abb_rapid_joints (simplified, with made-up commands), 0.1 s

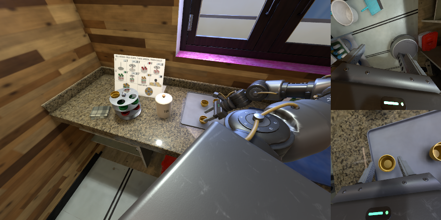R joints 75 119 -106 124 -31 8 -120, 259 -544 73, 49 29 -82, 51 -86 0, 64. L joints -9 125 8 133 -63 23 144, 337 458 242, 0 0 -100, 0 -100 0, 110. Torso joints 730. Base. Head -43 47. Camera 108 -55 602, 50 -47 -73, -68 -73 0
T_ROB_R: MoveAbsJ [74.8,119.4,-105.7,123.6,-31.3,8.4,-119.8], v10, fine, tool0;
T_ROB_R: g_MoveTo 63.7;
T_ROB_L: MoveAbsJ [-8.8,125.4,7.9,132.9,-62.9,23.1,143.8], v10, fine, tool0;
T_ROB_L: g_MoveTo 110.0;
Set_torso [729.8];
Set_base [0.0,0.0,0.0];
Set_head [-43.1,46.9];

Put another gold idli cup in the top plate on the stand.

T_ROB_R: MoveAbsJ [76.6,117.8,-109.6,122.5,-29.7,7.0,-120.7], v200, fine, tool0;
T_ROB_L: MoveAbsJ [-9.0,125.5,8.0,132.9,-62.8,23.1,143.9], v10, fine, tool0;
Set_base [0.1,0.0,0.0];
Set_head [-42.9,47.0];
